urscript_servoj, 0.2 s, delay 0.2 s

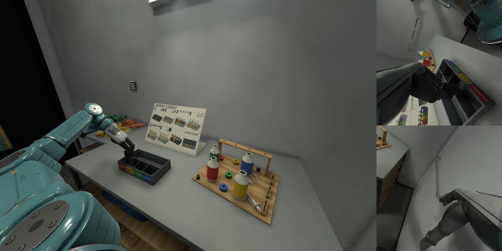R joints 32 88 47 122 104 -115 33, 333 -413 311, 0 0 -100, 100 0 0, 96, tips 15 -12 123, 21 106 124, 4 106 125. L joints 118 118 -81 69 120 -100 -112, 246 684 124, 37 18 -91, -45 89 -1, 0, tips 15 -38 125, 21 -53 126, 4 -52 126. Torso joints 181. Base. Head 55 21. Camera 178 77 453, 53 77 -35, 82 -57 0
servoj([0.5628, 1.5353, 0.8272, 2.1235, 1.8145, -2.0049, 0.5843]) # right
rq_move(0) # right
set_thumb([0.015, -0.012, 0.123]) # right
set_index([0.021, 0.106, 0.124]) # right
set_middle([0.004, 0.106, 0.125]) # right
servoj([2.0633, 2.0575, -1.4209, 1.2008, 2.0956, -1.7409, -1.9559]) # left
rq_move(255) # left
set_thumb([0.015, -0.038, 0.125]) # left
set_index([0.021, -0.053, 0.126]) # left
set_middle([0.004, -0.052, 0.126]) # left
set_torso([0.181])
set_base([0.000, 0.000, 0.0000])
set_head([0.9653, 0.3620])

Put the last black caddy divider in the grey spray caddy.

servoj([0.5630, 1.5361, 0.8273, 2.1235, 1.8145, -2.0050, 0.5845]) # right
servoj([2.0617, 2.0608, -1.4274, 1.1906, 2.0901, -1.7396, -1.9663]) # left
set_thumb([0.015, -0.045, 0.123]) # left
set_index([0.020, -0.049, 0.124]) # left
set_middle([0.004, -0.050, 0.125]) # left
set_head([0.9627, 0.3625])
